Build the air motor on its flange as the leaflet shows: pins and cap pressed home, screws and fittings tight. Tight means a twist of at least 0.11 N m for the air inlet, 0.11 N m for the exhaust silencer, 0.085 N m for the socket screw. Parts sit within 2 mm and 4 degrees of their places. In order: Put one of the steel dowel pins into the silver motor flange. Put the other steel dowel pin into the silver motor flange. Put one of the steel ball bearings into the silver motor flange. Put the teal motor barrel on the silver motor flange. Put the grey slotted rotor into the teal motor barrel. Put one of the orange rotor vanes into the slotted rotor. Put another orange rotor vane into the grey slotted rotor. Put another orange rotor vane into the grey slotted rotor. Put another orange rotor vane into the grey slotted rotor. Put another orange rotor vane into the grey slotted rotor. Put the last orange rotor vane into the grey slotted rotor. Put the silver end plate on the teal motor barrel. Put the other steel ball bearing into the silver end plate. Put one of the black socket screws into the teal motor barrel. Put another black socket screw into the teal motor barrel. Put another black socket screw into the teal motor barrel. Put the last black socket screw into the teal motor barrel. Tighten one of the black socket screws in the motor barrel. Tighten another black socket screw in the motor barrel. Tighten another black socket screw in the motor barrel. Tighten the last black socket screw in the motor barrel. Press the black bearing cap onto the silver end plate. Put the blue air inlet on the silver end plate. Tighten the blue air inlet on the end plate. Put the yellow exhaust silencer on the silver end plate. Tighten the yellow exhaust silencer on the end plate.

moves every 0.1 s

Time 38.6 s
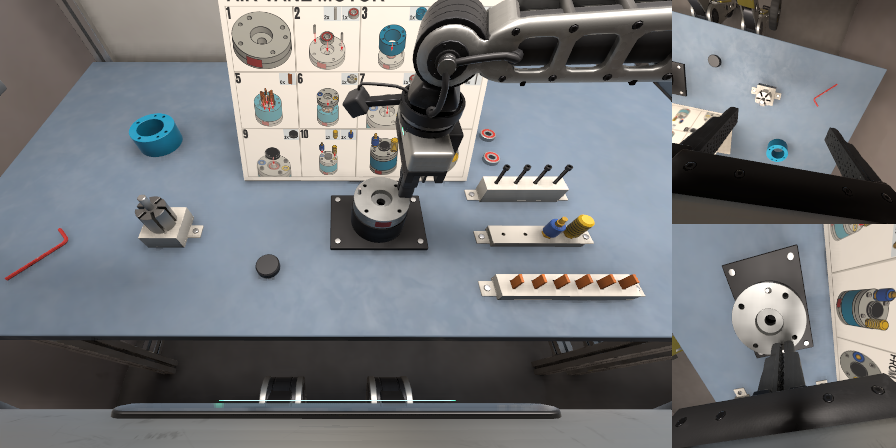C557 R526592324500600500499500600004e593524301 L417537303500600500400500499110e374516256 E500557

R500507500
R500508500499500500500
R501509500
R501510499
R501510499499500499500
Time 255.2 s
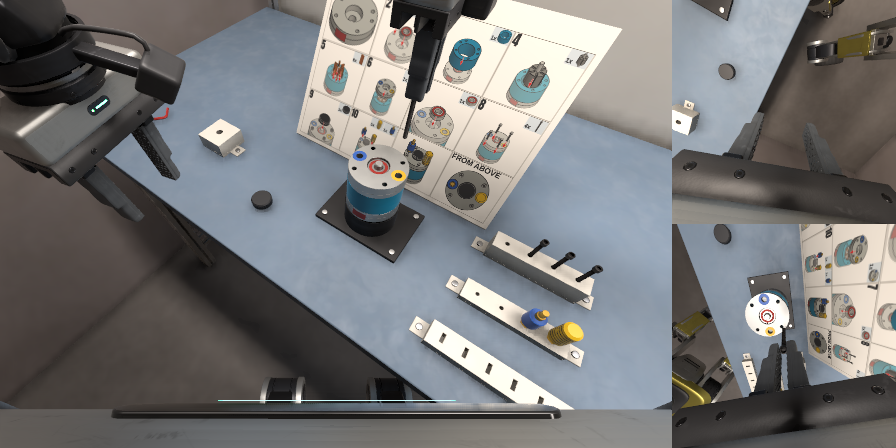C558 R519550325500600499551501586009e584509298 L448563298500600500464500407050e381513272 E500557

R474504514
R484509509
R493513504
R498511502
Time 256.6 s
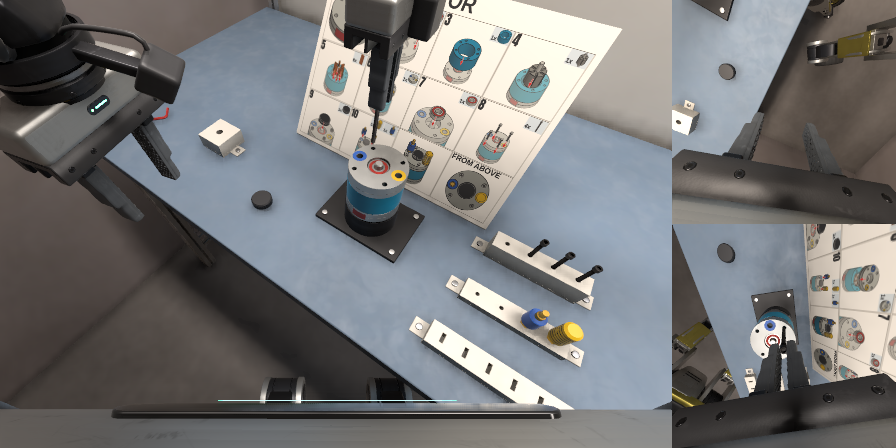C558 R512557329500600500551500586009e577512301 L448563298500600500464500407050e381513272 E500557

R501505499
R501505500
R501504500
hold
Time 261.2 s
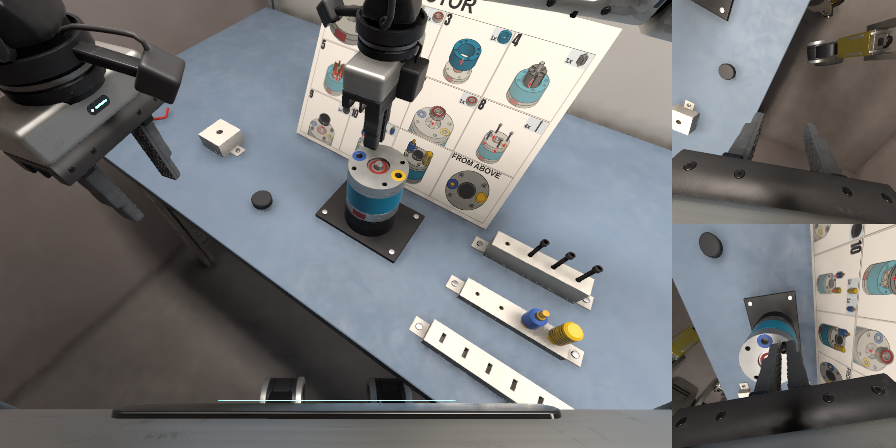C558 R511573329500600500551500586009e578520302 L448563298500600500464500407050e381513272 E500557

R500505500
hold
R499502500
R499502500
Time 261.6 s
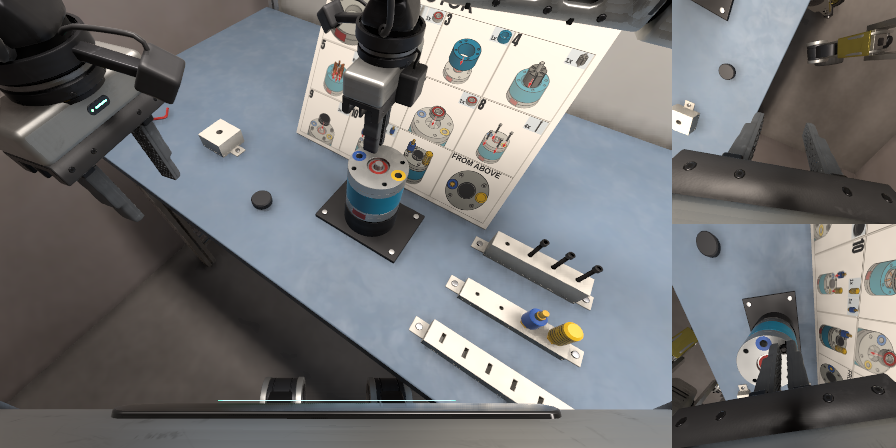C558 R511575330500600500551500586009e578521302 L448563298500600500464500407050e381513272 E500557

R499502500
R499502500
hold
R500500500
R499500500
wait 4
R499500499500500500514
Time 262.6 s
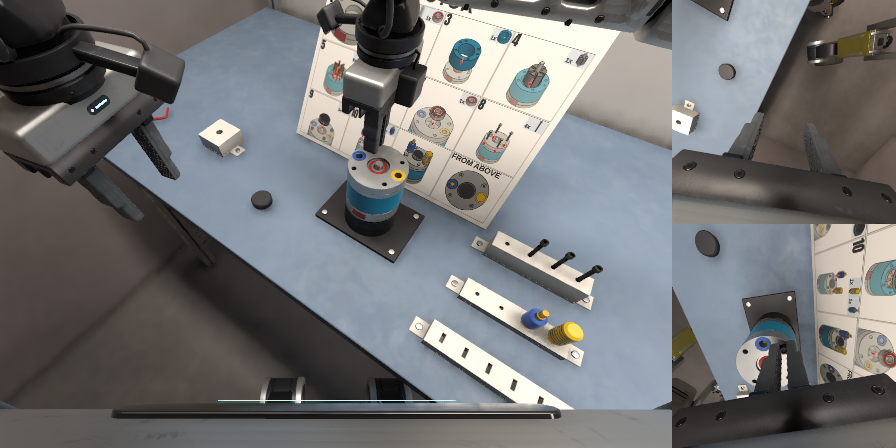C557 R515576334500600500552500585009e581522306 L451563303500600500463500407050e384514278 E500557

R499500499500500500510
hold
hold
R500499501
R500496501
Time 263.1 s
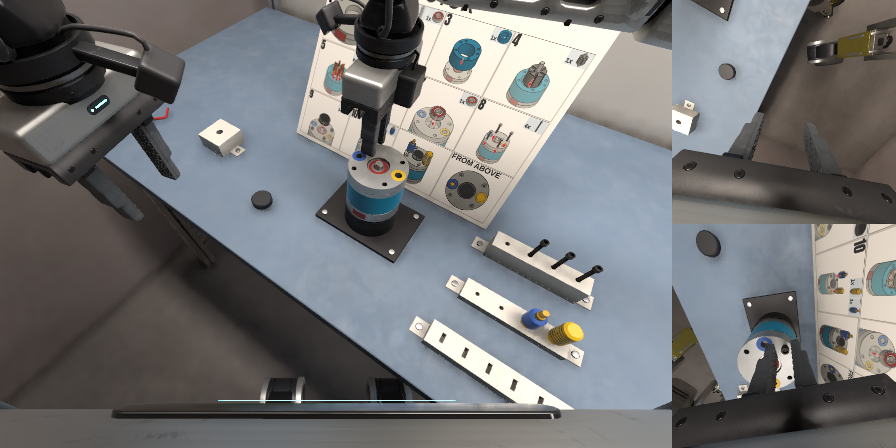C558 R511575329500600500551500586019e578521302 L448563298500600500464500407050e381513272 E500557

R501492500
R502484499500500500504
R505480497
R515484491
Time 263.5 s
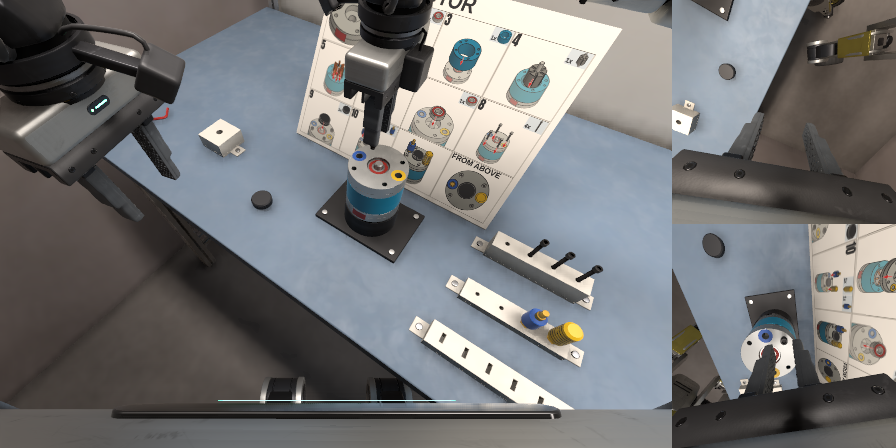C558 R512569329500600500551500586023e579518302 L448563298500600500464500407050e381513272 E500557

R527492485500500500497
R534500481
R536504479
R536505478
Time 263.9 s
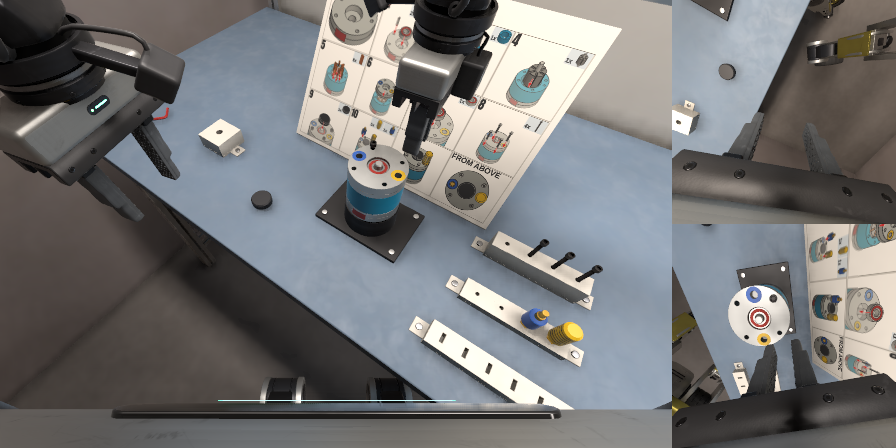C557 R529568325500600500552500585020e596519298 L451563303500600500463500407050e384514278 E500557

R537504478
R537504480
R537504481
R537504480
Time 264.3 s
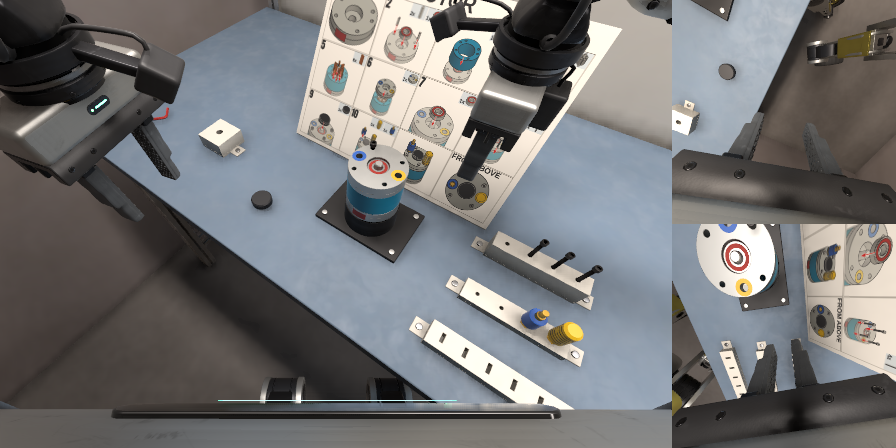C557 R546570316500600500552500585020e611521286 L451564303500600500463500407050e384514278 E500557

R538503479
R538503479
R537503480500500500504
R536505480
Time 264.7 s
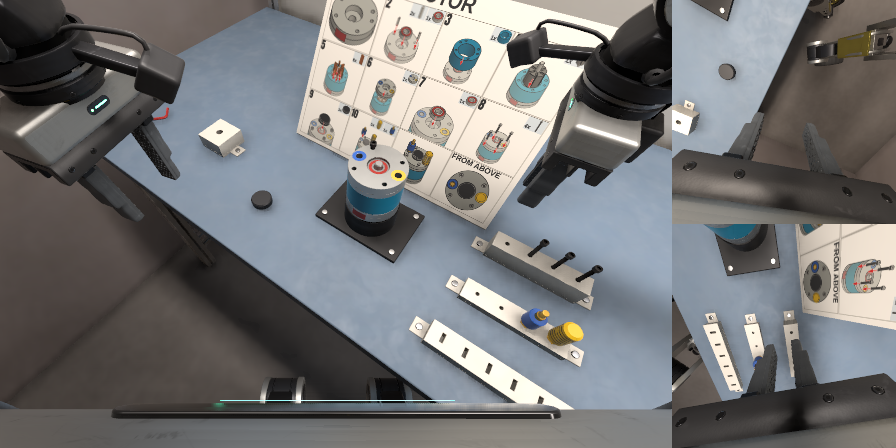C557 R562571307500600501552500585023e623523268 L451564303500600500463500407050e384514278 E500557

R533510481
R526521488499500499497
R518529496
R509529500
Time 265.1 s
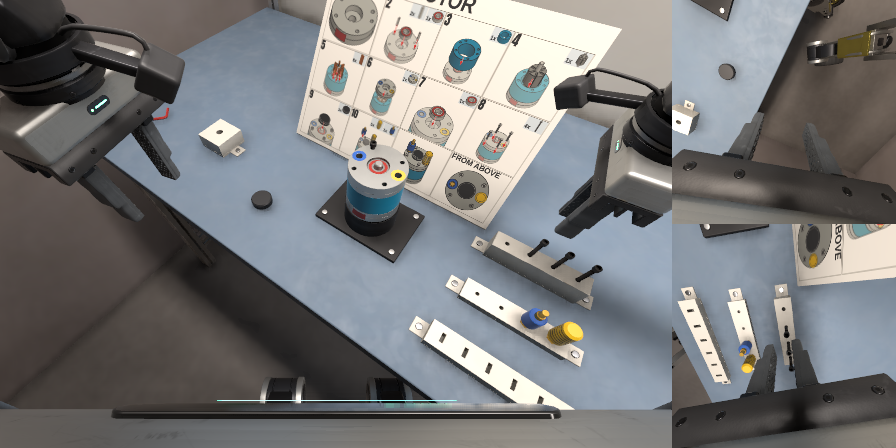C557 R574580301500600500552500586021e628526254 L451563303500600500463500407050e384514278 E500557

R504525501500500500500
R501517501
R500510500
hold
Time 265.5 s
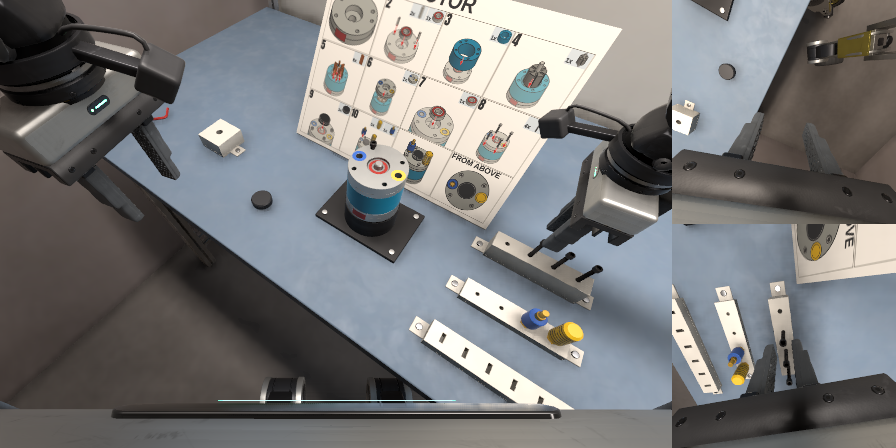C558 R571587298500600500551500586021e626527251 L448563298500600500464500407050e381513272 E500557

R500501500
hold
hold
R499505500500500500497
R498510501500500500504
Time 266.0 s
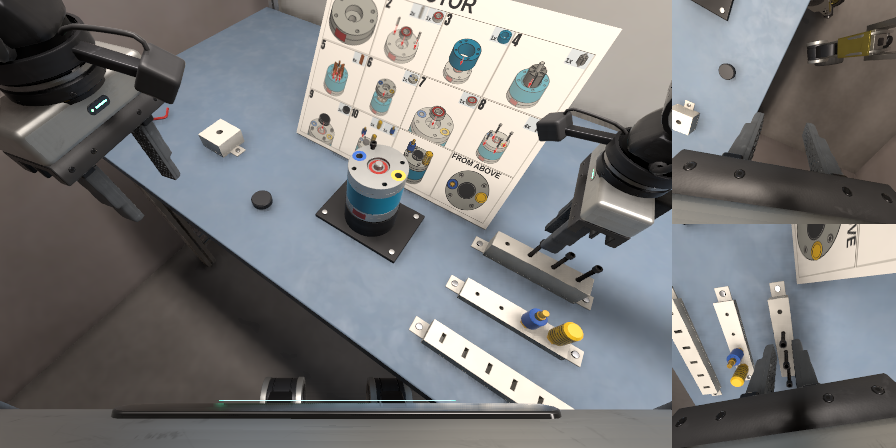C558 R571588298500600500551500586019e626527251 L448563298500600500464500407050e381513272 E500557

R499509501
R499506500
hold
R500501500
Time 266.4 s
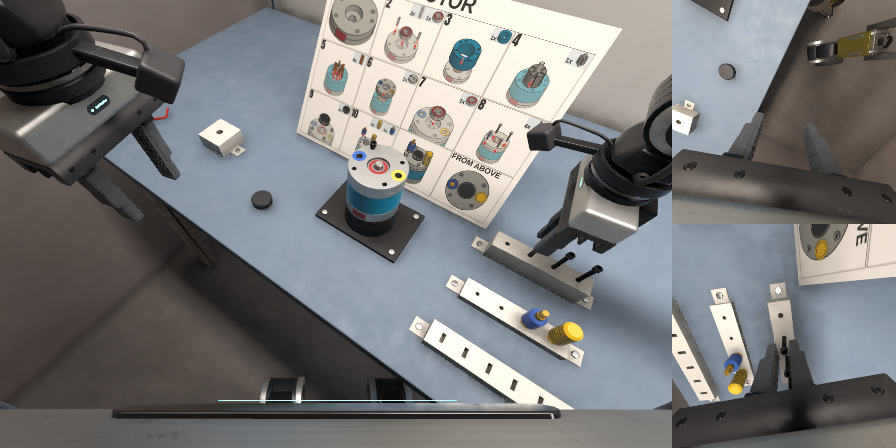C557 R574592302500600500552500586015e628529255 L451563303500600500463500407050e384514278 E500557

hold
R500500500500500500485
hold
hold
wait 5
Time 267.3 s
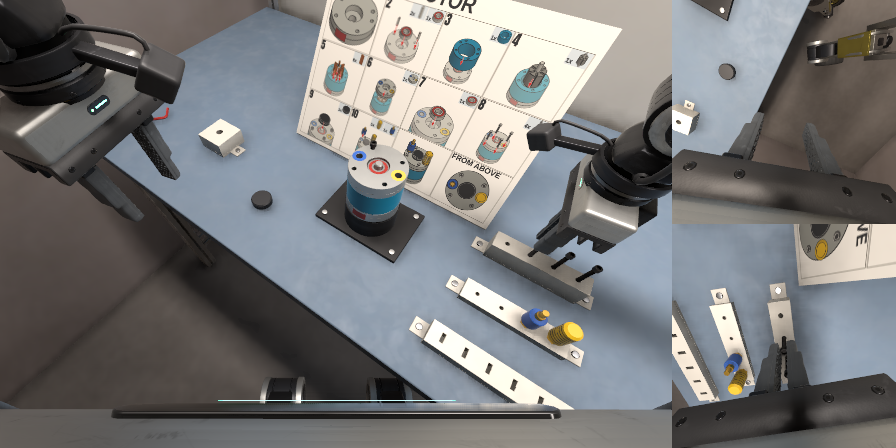C558 R571591298500600500551500586009e626528252 L448563298500600500464500407050e381513272 E500557

R501497500
R501494500
R501488500
R500483500
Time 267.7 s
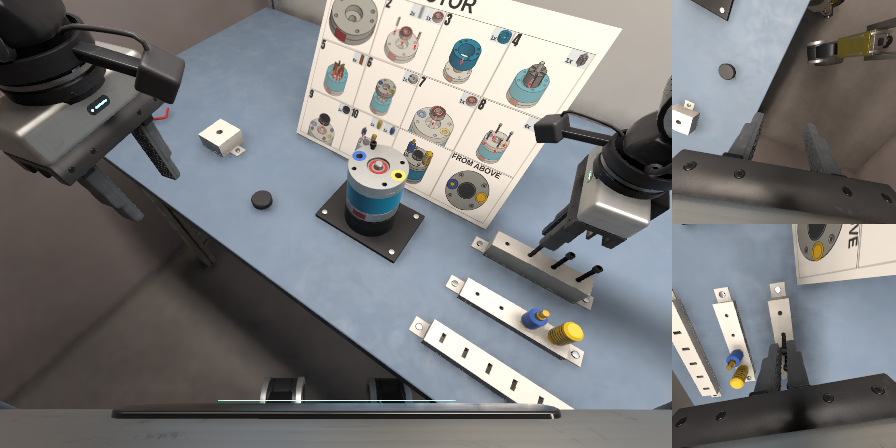C558 R571587298500600500551500586009e626527251 L448563298500600500464500407050e381513272 E500557

R500477500
R500472500e500491499 Le500500500
R500466500
R499462501
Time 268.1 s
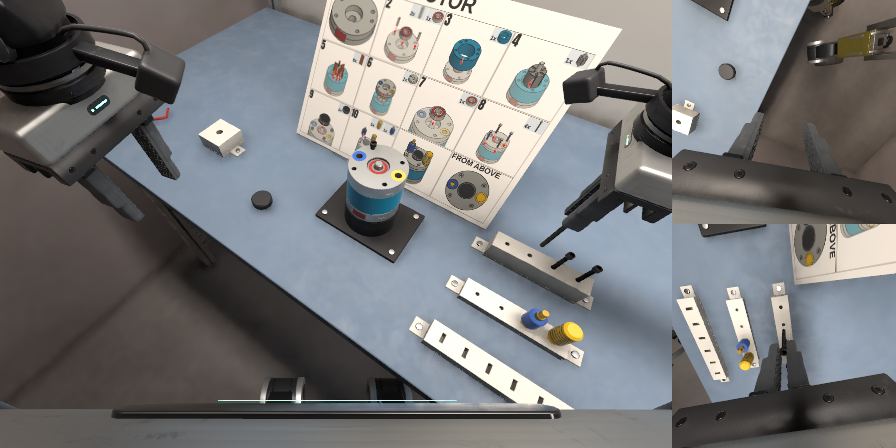C558 R571574298500600500551500586009e626524251 L448563298500600500464500407050e381513272 E500557

R495461502
R490463503
R481468506
R473474509
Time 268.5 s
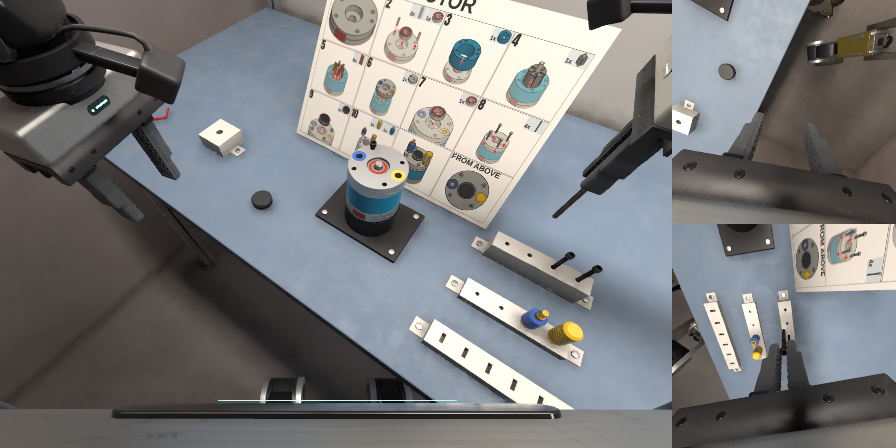C557 R568559304500600500552500586009e626521261 L451564303500600500463500407050e384514278 E500557

R467482511e484486535
R464489512
R462494513
R461496513
